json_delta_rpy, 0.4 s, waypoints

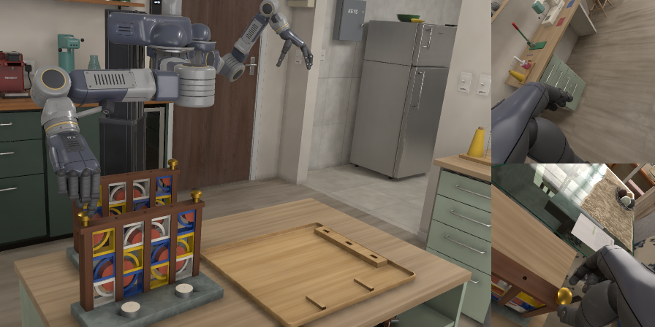R 49 -728 244, 0 1 -100, 70 -71 0, 18, tips 15 24 125, 15 70 126, 7 44 75, -10 40 66, -22 39 60. L 430 382 445, 0 0 -100, -100 0 0, 96, tips 15 12 123, 21 -106 124, 4 -106 125, -13 -107 122, -28 -104 102. Base. Camera 402 -1561 604, -6 96 -28, 99 9 7

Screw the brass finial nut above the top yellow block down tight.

{"right": {"position": {"x": 0.1, "y": 0.3, "z": -0.1}, "grip": 0.95, "thumb": {"thumb_x": -0.2, "thumb_y": -31.8, "thumb_z": -0.2}, "index": {"index_x": 7.3, "index_y": 34.9, "index_z": -0.3}, "middle": {"middle_x": -3.1, "middle_y": 53.3, "middle_z": 51.4}, "ring": {"ring_x": -0.1, "ring_y": 0.1, "ring_z": -0.1}, "little": {"little_x": 0.6, "little_y": 0.1, "little_z": 0.3}}, "left": {"position": {"x": 0.0, "y": 0.1, "z": 0.0}, "thumb": {"thumb_x": -0.1, "thumb_y": 0.0, "thumb_z": 0.0}}, "base": {"forward": 0.1, "left": 0.0, "turn_left": 0.0}}
